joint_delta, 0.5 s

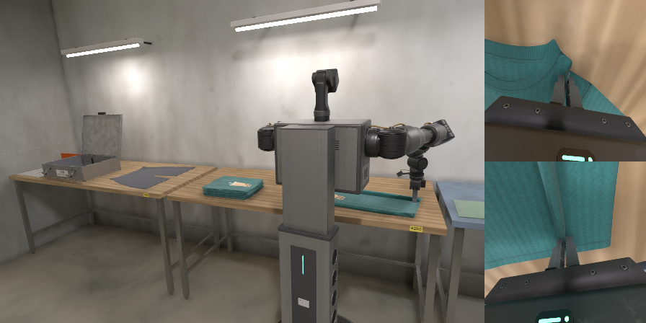R joints 91 27 -124 67 -58 14 -135, 618 -324 14, 1 0 -100, 100 -2 1, 5. L joints 89 20 -122 59 -61 15 42, 638 286 14, 1 0 -100, 100 -2 1, 5. Torso joints 732. Base. Camera -1199 -413 646, 82 53 -23, 54 -84 -6

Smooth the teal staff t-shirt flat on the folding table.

R511505501521485498509502 L511514507530489493510501 B500500500
